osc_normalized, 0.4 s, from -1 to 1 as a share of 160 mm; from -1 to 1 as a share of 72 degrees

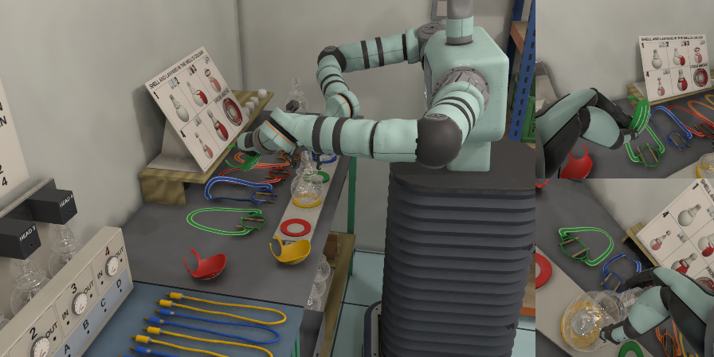R 416 64 926, 1 0 -100, 99 -10 1, 58, tips 13 4 105, 20 75 105, 5 75 105. L 502 313 1081, -7 -70 -71, -99 10 0, 0, tips 13 -32 104, 19 -40 105, 5 -40 104. Base. Camera 270 1400 1596, 17 -87 -47, -98 -17 -5

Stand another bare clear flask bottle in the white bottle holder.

[0.000, 0.000, 0.000, 0.000, 0.000, 0.000, -0.19, 0.000, 0.025, 0.000, 0.000, -0.047, 0.003, 0.000, -0.045, 0.002, 0.000, 0.000, 0.000, 0.000, 0.000, 0.000, 1.00, 0.000, 0.000, 0.000, 0.001, 0.005, -0.006, 0.000, 0.000, 0.000, 0.000, 0.000, 0.000]
